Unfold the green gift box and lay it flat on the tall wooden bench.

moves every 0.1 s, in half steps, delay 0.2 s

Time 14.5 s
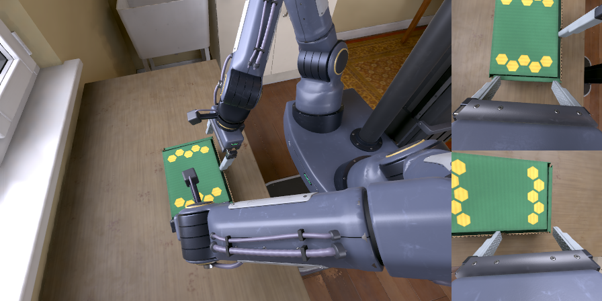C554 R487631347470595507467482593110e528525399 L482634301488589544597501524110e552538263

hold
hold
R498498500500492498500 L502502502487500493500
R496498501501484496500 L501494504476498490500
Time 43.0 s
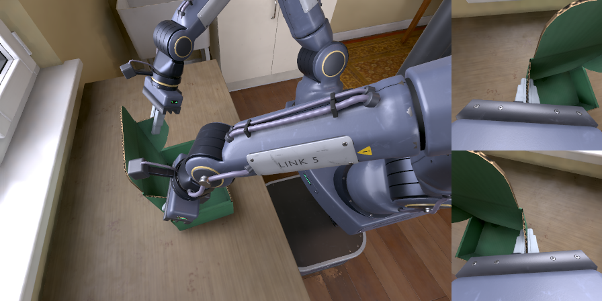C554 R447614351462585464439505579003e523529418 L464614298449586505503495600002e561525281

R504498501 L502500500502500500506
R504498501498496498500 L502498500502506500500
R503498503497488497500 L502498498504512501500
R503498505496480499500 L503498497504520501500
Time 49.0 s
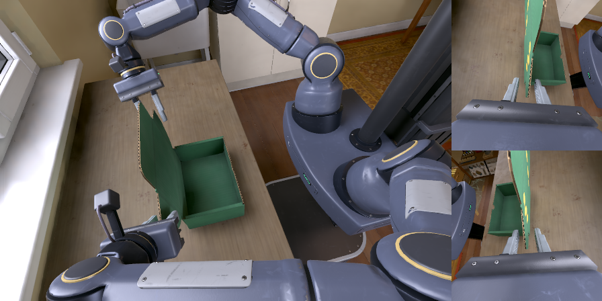C554 R448609359532576443406516468033e498560431 L464609288502576565598485515032e542556252

R489456532 L502458466
R493472521502502500500 L502472480500498498500
R500488510508514500500 L506488491495488495500
R505500505513526499500 L509498498489474493500
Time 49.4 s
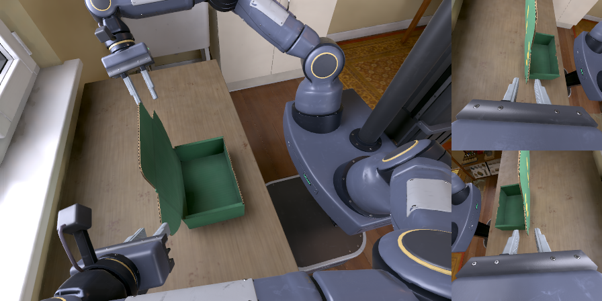C554 R444599366532576443406516469033e499559430 L464600281502576565597484516032e541556253

R513504505515532497500 L516500504486468491500
R519504506517532498500 L521502505486468491500
R525504506517532498500 L525506506486468491500
R530506505517532498500 L529508507486468489500
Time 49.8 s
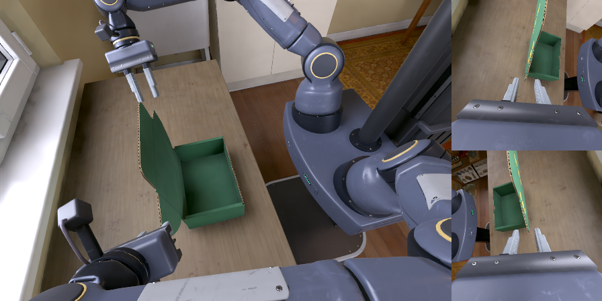C554 R446600367521582446402519492033e505551433 L467600281494582557591481538032e549547254

R534510506517532496500 L535508508486468489500
R535512508517532498500 L537508508486468491500
R535510510517532498500 L539508509486468491500
R535508510517532498503 L539508511486468491503
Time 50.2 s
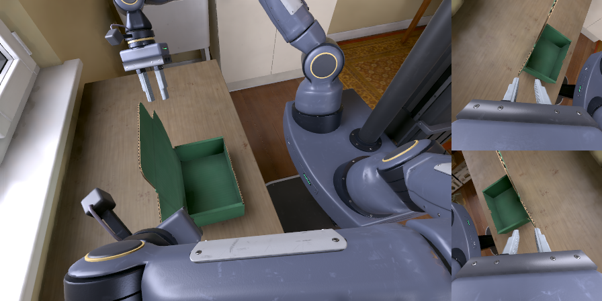C554 R453602368510588453404521518033e515541434 L474602282488588546577479561032e559538257

R533508507517532498500 L535508510486468491500
R532510505517532498500 L533508507486468491500
R528510504517532498500 L527510508486468489500
R524510501517532498495 L523512509486468489496
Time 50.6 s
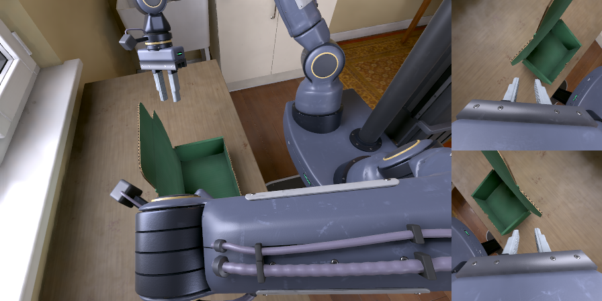C554 R460604370502593463412519544036e524534433 L481604284485593533558481579035e567531263

R520512501515530497500 L516514510488472491500
R518514500515526497500 L514514509490474492500
R517518496515526497506 L513516513488474491506
R517520489513526497500 L513518515487474493500
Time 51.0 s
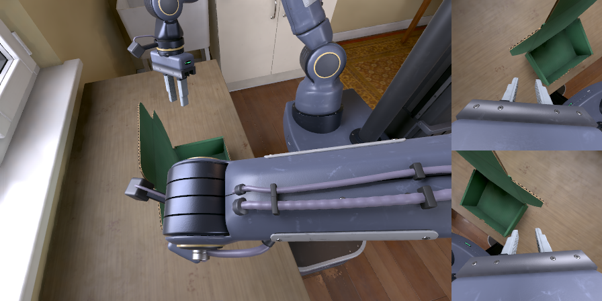C554 R464607370496597475424514564036e528530429 L485607286486597521537485592031e568528267

R519522488513526497500 L512520519489474493500
R520524486515526497500 L510522521490474492500
R520526482515526499500 L509526523488474491500
R519528480513526499500 L509528525488474491500
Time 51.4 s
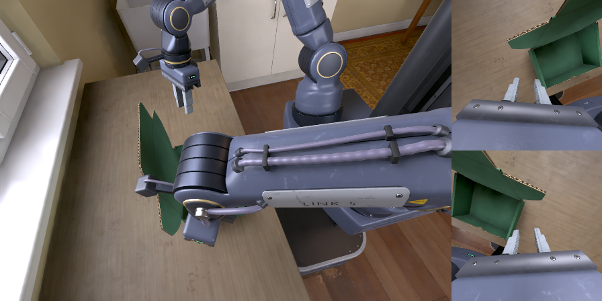C554 R468612368495599486439508579032e527529425 L487612290489599510518492598031e566527271

R519530478513526497500 L508530526490474492500
R515530477513526497500 L504530526489474493500
R514534473515526499500 L504534530489474493500
R514534473515526499500 L503536531488474491500
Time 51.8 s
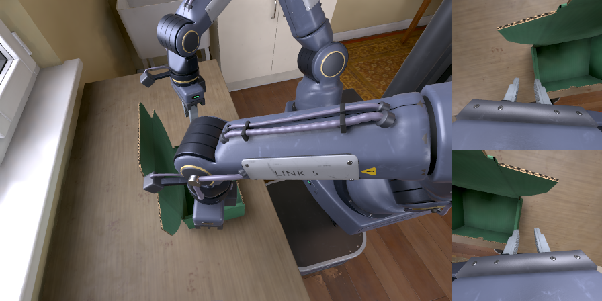C554 R471619363495600498456500590032e523530418 L488619296494600500498500600031e560528275

R515536471513526497500e465516457 L501536533488474491500
R512536472513524499500 L499536533489476493500
R508536481508516500500 L499534520495484497500
R505532495 L503530507
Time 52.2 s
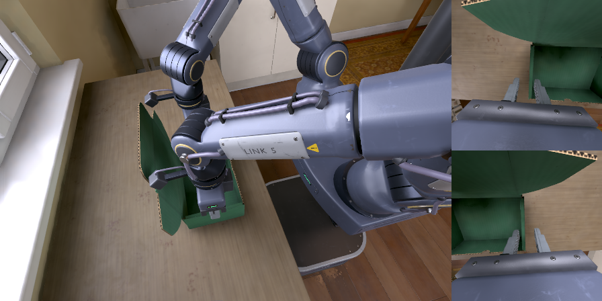C554 R474627357497600509474490596032e516533408 L488627303502600490479510597031e550530282

R504528501 L504526501
R502524502 L502526500
R502522502 L502522498
R502518502 L502518498500500500500
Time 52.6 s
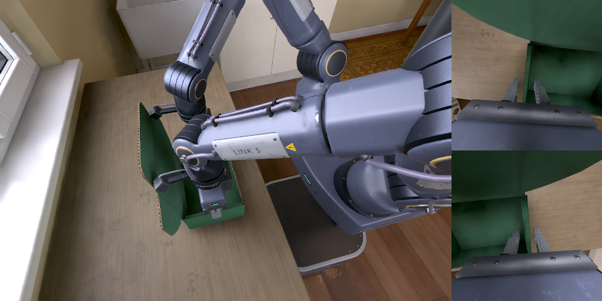C554 R474634356497599510477489597032e514535405 L488633304503599490476510597031e546532283

hold
L502502500
hold
hold
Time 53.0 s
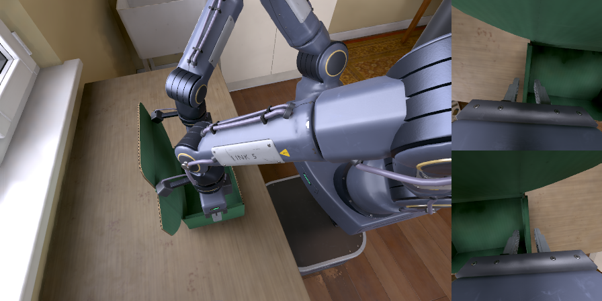C554 R474636356497599510477489597032e513535405 L488636303503599490476510597031e545532283

R502498500500500500495 L502500500500500500495
R504498501 L500500500
R504498501500500500493 L500500502500500500493
R502498500500500500493 L502498502500500500504
L502498500
R502498500500500500493 L502498500500500500493
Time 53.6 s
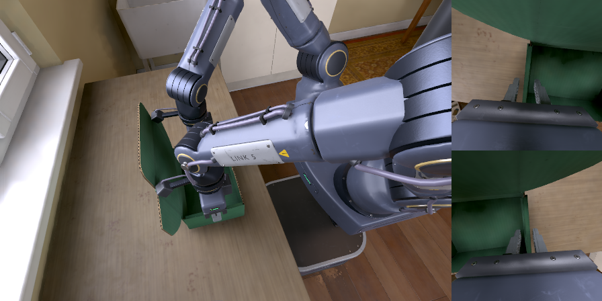C554 R475636356497599510477489597020e513535405 L488636304503599490476510597025e545533283

hold
R502498500500500500496
L502500500500500500504
R502500498500500500497 L502500500500500500493
